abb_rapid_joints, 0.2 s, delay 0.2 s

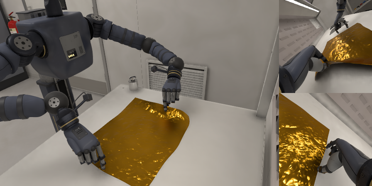R joints 38 75 -52 123 -140 65 -117, 484 -342 873, 1 0 -100, 98 -17 1, 51, tips 15 2 124, 15 93 126, 6 43 74, -10 40 66, -21 39 60. L joints 60 31 -69 78 116 -42 -60, 595 5 891, 10 -45 -89, -20 87 -46, 0, tips 15 -39 125, 16 -53 126, 6 -45 63, -10 -43 56, -22 -42 51. Torso joints 670. Camera 884 -657 1381, -46 74 -49, 87 49 -8
T_ROB_R: MoveAbsJ [37.9,75.1,-52.5,122.6,-140.3,64.8,-116.9], vmax, fine, tool0;
T_ROB_R: g_MoveTo 51.4;
T_ROB_R: Set_thumb [15.4,1.7,124.2];
T_ROB_R: Set_index [15.1,92.6,125.6];
T_ROB_R: Set_middle [6.2,43.5,74.5];
T_ROB_R: Set_ring [-10.3,40.1,65.9];
T_ROB_R: Set_little [-21.5,39.3,59.9];
T_ROB_L: MoveAbsJ [60.3,31.2,-69.0,77.7,115.6,-41.9,-59.6], vmax, fine, tool0;
T_ROB_L: g_MoveTo 0.0;
T_ROB_L: Set_thumb [15.1,-39.4,125.4];
T_ROB_L: Set_index [16.3,-53.3,126.1];
T_ROB_L: Set_middle [6.4,-45.1,62.7];
T_ROB_L: Set_ring [-10.0,-43.2,55.7];
T_ROB_L: Set_little [-21.8,-41.7,50.6];
Set_torso [670.0];

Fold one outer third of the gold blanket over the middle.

T_ROB_R: MoveAbsJ [37.4,74.6,-52.8,122.2,-141.2,64.5,-116.5], vmax, fine, tool0;
T_ROB_R: g_MoveTo 44.1;
T_ROB_R: Set_thumb [15.4,8.7,124.4];
T_ROB_R: Set_index [15.1,87.2,126.0];
T_ROB_R: Set_middle [6.2,43.5,73.5];
T_ROB_R: Set_ring [-9.3,40.1,65.9];
T_ROB_R: Set_little [-20.5,39.3,59.9];
T_ROB_L: Set_thumb [19.5,-77.1,105.3];
T_ROB_L: Set_index [24.2,-16.9,105.0];
T_ROB_L: Set_middle [6.5,-44.5,63.2];
T_ROB_L: Set_ring [-10.2,-43.5,55.6];
T_ROB_L: Set_little [-21.2,-41.0,51.1];
